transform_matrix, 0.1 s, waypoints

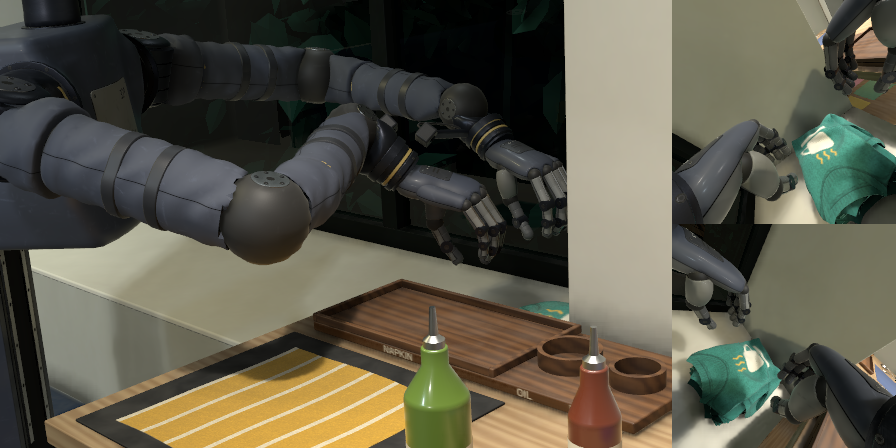R 570 21 210, 21 6 -98, 97 -10 20, 26, tips 15 26 124, 21 67 125, 4 68 125, -13 68 122, -28 70 109. L 657 163 196, 21 -20 -96, -70 65 -29, 28, tips 15 -25 124, 21 -68 125, 4 -68 125, -12 -69 122, -27 -71 110. Base. Camera 645 -1367 652, -17 95 -27, 98 16 -7
right matrix: 0.085 0.974 0.210 0.570 0.993 -0.099 0.058 0.021 0.078 0.204 -0.976 0.210; gripper: 0.026; thumb: 0.015 0.026 0.124; index: 0.021 0.067 0.125; middle: 0.004 0.068 0.125; ring: -0.013 0.068 0.122; little: -0.028 0.070 0.109
left matrix: -0.677 -0.704 0.213 0.657 -0.736 0.648 -0.197 0.163 0.001 -0.290 -0.957 0.196; gripper: 0.028; thumb: 0.015 -0.025 0.124; index: 0.021 -0.068 0.125; middle: 0.004 -0.068 0.125; ring: -0.012 -0.069 0.122; little: -0.027 -0.071 0.110
base: 0.000 0.000 0.000

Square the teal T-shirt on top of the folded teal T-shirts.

right matrix: 0.083 0.974 0.211 0.554 0.994 -0.097 0.055 0.025 0.074 0.205 -0.976 0.212; ring: -0.013 0.067 0.121; little: -0.028 0.069 0.109
left matrix: -0.671 -0.715 0.199 0.641 -0.742 0.645 -0.185 0.174 0.004 -0.271 -0.962 0.198
